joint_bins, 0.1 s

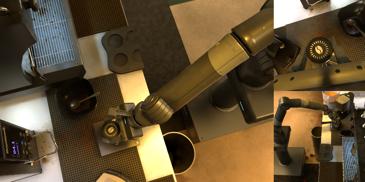R joints 4 21 20 100 -40 24 -135, 735 121 151, 67 0 -74, -1 -100 0, 63. Camera 701 253 1031, -10 -26 -96, -96 28 2

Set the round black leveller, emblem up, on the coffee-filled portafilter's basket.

128 129 127 128 127 127 129 125
